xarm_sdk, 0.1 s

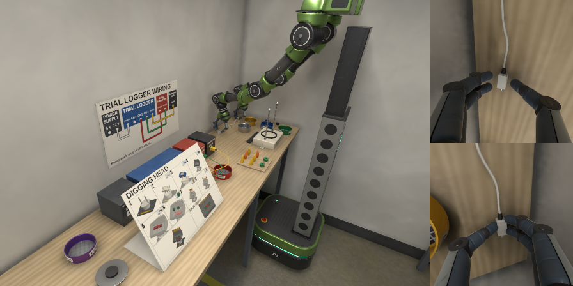R 612 -218 19, 26 0 -96, 96 4 26, 10, tips 0 -13 144, 12 14 146, -12 14 146. L 601 105 29, 25 0 -97, -97 -2 -25, 30, tips 0 24 146, 12 -23 146, -12 -23 146. Base. Camera -207 1487 766, 46 -75 -47, -84 -54 4
right.set_servo_cartesian([612.4, -217.5, 18.9, 164.8, 0.7, 92.2])
right.set_gripper_position(68)
right.move_thumb(0.0, -13.2, 143.9)
right.move_index(11.5, 13.8, 146.1)
right.move_middle(-11.5, 14.0, 145.8)
left.set_servo_cartesian([601.4, 105.2, 29.4, -165.7, -0.2, -88.8])
left.set_gripper_position(200)
left.move_thumb(0.0, 24.2, 145.7)
left.move_index(11.5, -22.7, 146.5)
left.move_middle(-11.5, -22.7, 146.5)
base.move(0.0, 0.0, 0.0)

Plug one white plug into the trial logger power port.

right.set_servo_cartesian([612.3, -217.7, 18.3, 164.8, 0.7, 92.2])
right.set_gripper_position(0)
right.move_thumb(0.0, 8.8, 132.9)
right.move_index(11.5, -6.2, 137.1)
right.move_middle(-11.5, -5.0, 137.8)
left.set_servo_cartesian([601.5, 105.6, 24.3, -165.7, -0.2, -88.8])
left.set_gripper_position(201)
left.move_index(11.5, -22.8, 146.4)
left.move_middle(-11.5, -22.8, 146.4)
base.move(-0.1, 0.0, 0.0)
